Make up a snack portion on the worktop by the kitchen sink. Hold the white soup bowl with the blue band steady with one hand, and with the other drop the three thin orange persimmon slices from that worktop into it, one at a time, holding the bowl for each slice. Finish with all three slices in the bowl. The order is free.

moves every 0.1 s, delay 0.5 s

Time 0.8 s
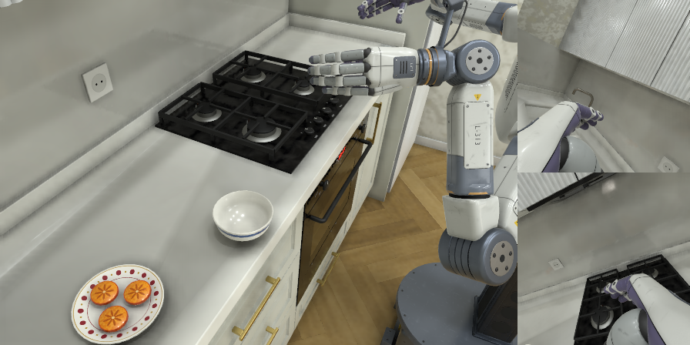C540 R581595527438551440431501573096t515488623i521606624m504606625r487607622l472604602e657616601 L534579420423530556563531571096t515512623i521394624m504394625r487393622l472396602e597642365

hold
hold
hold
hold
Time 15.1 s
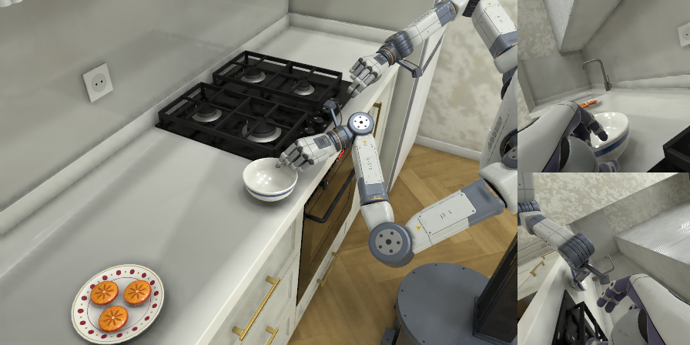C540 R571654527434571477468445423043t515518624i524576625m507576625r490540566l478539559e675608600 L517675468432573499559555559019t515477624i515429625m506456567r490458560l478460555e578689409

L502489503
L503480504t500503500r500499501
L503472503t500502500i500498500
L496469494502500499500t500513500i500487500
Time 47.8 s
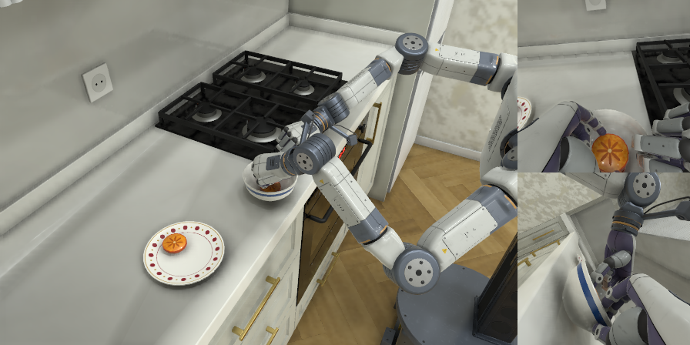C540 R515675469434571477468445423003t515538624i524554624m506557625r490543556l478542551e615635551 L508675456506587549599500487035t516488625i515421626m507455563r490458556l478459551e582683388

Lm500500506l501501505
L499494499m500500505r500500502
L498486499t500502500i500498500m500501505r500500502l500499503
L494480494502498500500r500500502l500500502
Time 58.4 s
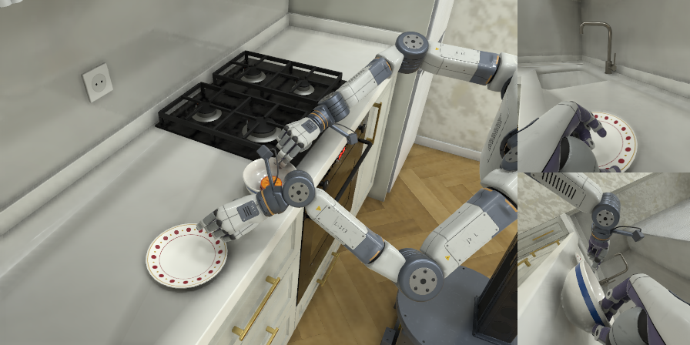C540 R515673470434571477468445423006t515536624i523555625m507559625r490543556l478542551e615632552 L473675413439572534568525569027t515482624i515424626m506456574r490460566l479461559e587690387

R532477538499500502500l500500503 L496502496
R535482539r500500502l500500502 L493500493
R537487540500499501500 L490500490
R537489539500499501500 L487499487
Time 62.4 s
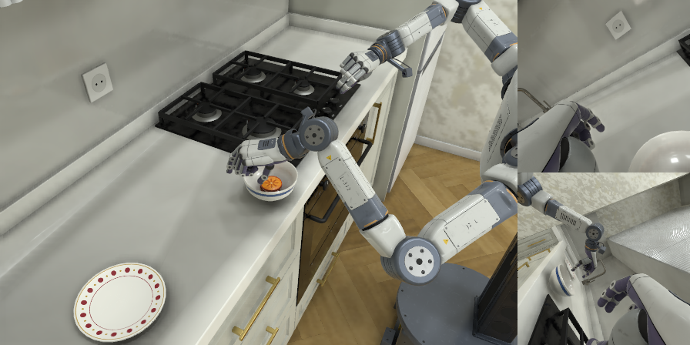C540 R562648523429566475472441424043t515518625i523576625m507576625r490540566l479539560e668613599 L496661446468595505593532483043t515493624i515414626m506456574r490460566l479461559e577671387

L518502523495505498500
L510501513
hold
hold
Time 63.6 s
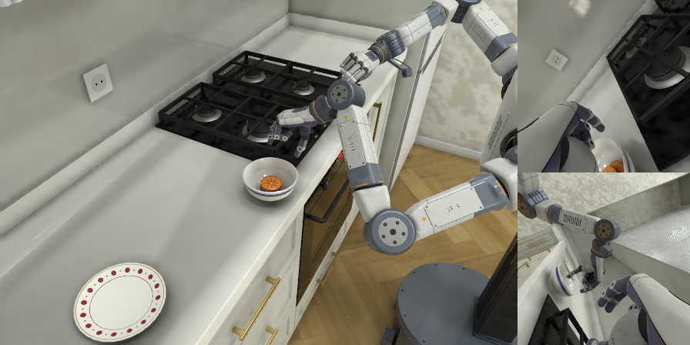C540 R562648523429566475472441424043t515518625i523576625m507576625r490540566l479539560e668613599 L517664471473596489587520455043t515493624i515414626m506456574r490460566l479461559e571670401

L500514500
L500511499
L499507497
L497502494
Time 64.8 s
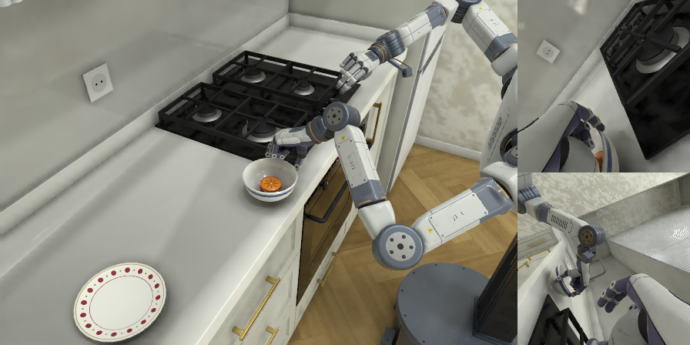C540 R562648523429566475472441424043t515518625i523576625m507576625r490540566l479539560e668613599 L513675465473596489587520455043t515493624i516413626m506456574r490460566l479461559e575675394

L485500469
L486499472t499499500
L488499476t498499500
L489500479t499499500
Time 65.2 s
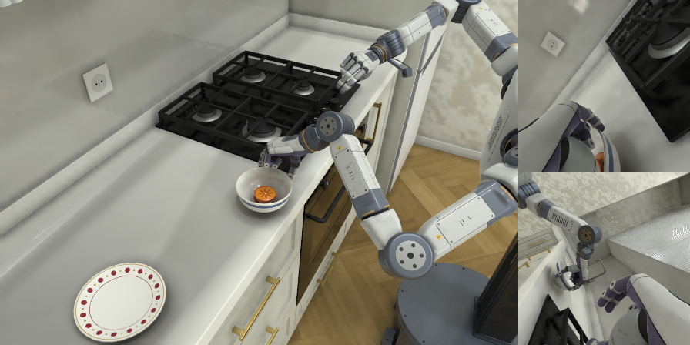C540 R562648523429566475472441424043t515518625i523576625m507576625r490540566l479539560e668613599 L508675455473596489587520455044t516493624i515413626m506456574r490460566l479461559e578674386

L491500483t500494500i501505500m500500499r500500499l500499499
L493500486t500490500i501509500m500500497r500500497l501500497
L495500490
L496499493t500497500i500504500m500500497r500500497l501500497
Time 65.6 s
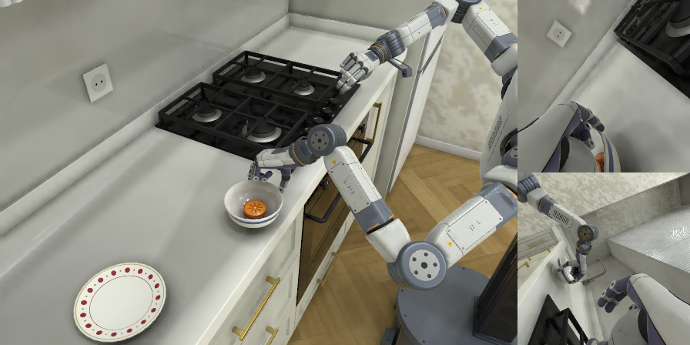C540 R562648523429566475472441424043t515518625i523576625m507576625r490540566l479539560e668613599 L502675444473596489587520455044t515493624i515413626m506456574r490460566l479461559e581672380

L501497501t500502500i500499500m500500497r500500497l500500497
L505493506t499504500i499497500m500500497r500500497l500499498
L511488510t499504500i499496500r500499498
L516484511t499506500i499494500m500500505r500501503l500500503
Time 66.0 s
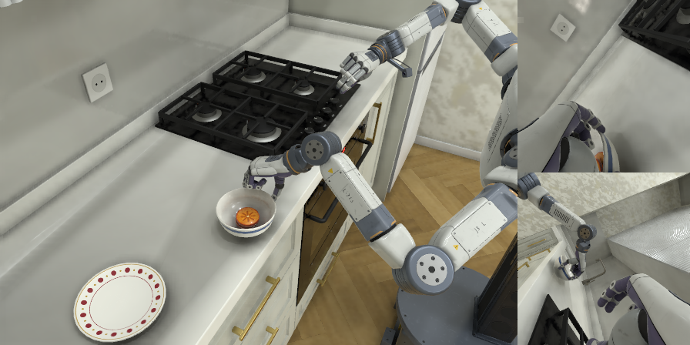C540 R562648523429566475472441424043t515518625i523576625m507576625r490540566l479539560e668613599 L499675438473596489587520455032t516486624i516420626m506456572r490460564l479461557e582671377

L523479509500500502500
L529477505501500506500t500503500r500501503l500501503
L534477500501500511500r500500502l500500502e513493478
L537481497501500514500l500500502
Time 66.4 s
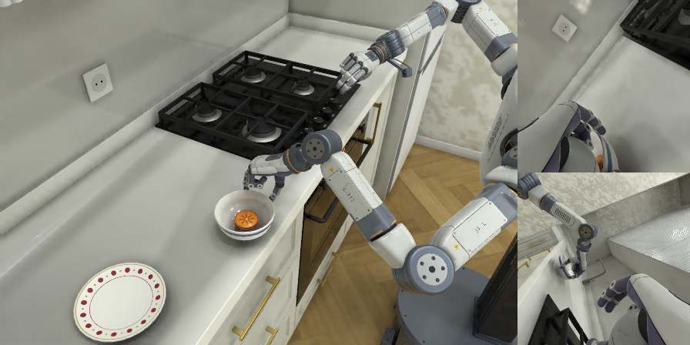C540 R562648523429566475472441424043t515518625i523576625m507576625r490540566l479539560e668613599 L501672439473596489587520455036t515488625i515418626m506456568r490460561l479460554e581670378

L536484495501500515500r500499501
L534488495502501515500r500499501
L531490495502501513500
L528493495501500511500
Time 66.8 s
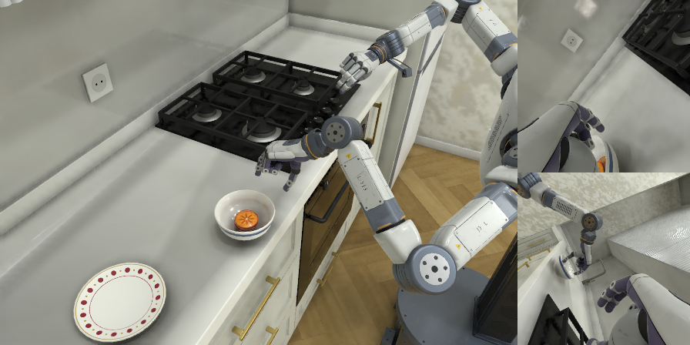C540 R562648523429566475472441424043t515518625i523576625m507576625r490540566l479539560e668613599 L514662441462592490584530455043t515493625i515414626m506456574r490461565l479461558e583668373

L524494496500500508500
L519496497500500506500
L511498498
hold
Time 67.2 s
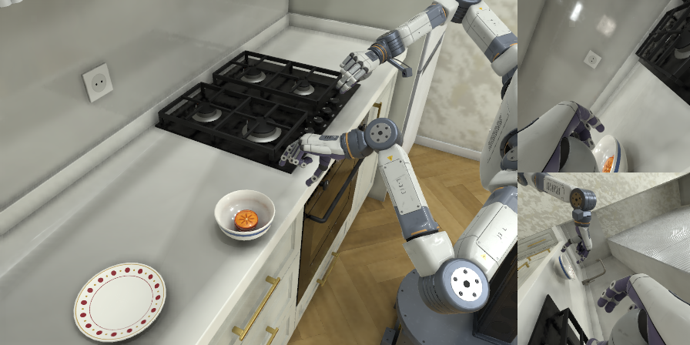C540 R562648523429566475472441424043t515518625i523576625m507576625r490540566l479539560e668613599 L527656439444582493576548456043t515493625i515414626m506456574r490460566l479461559e593665361

hold
hold
hold
hold
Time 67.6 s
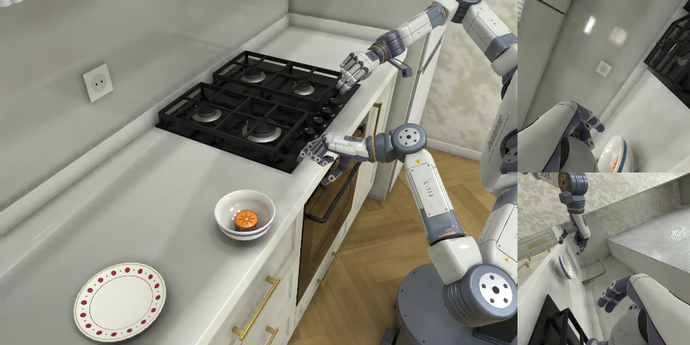C540 R562648523429566475472441424043t515518625i523576625m507576625r490540566l479539560e668613599 L534655438438578492572554456043t515493625i515414626m506456574r490460566l479461559e599660355

hold
hold
hold
hold
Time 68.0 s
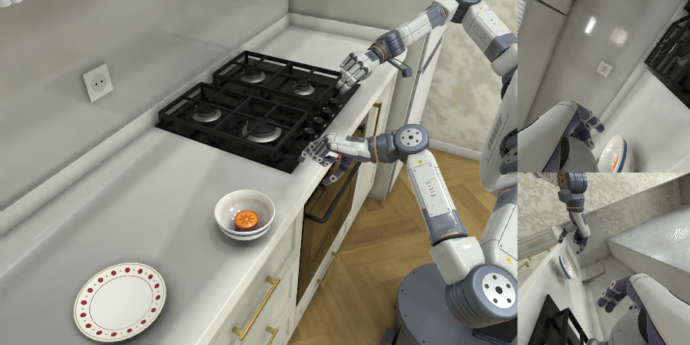C540 R562648523429566475472441424043t515518625i523576625m507576625r490540566l479539560e668613599 L534655438438578492572553456043t515493625i515414626m506456574r490460566l479461559e599660355

hold
hold
hold
hold
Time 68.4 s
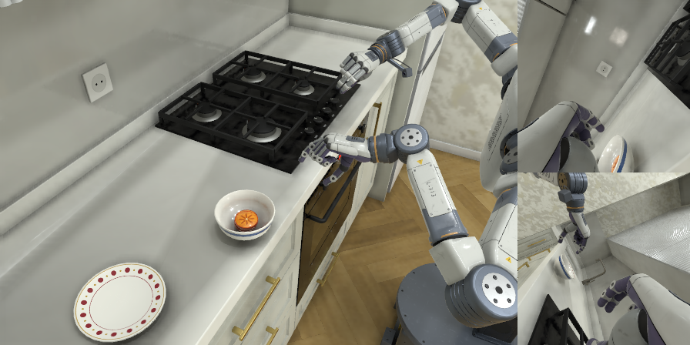C540 R562648523429566475472441424043t515518625i523576625m507576625r490540566l479539560e668613599 L534655438438578492572553456043t515493625i515414626m506456574r490460566l479461559e599660355

hold
hold
hold
hold
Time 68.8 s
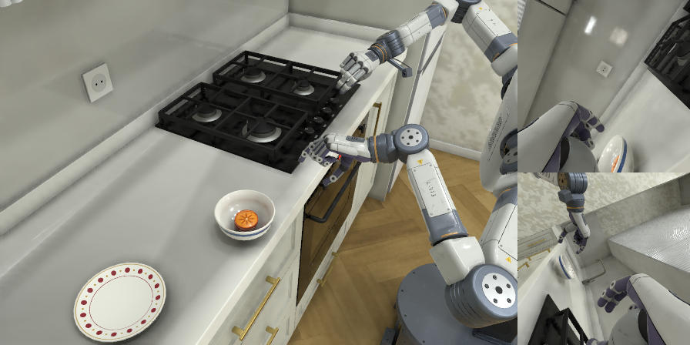C540 R562648523429566475472441424043t515518625i523576625m507576625r490540566l479539560e668613599 L534655438438578492572553456043t515493625i515414626m506456574r490460566l479461559e599660355

done
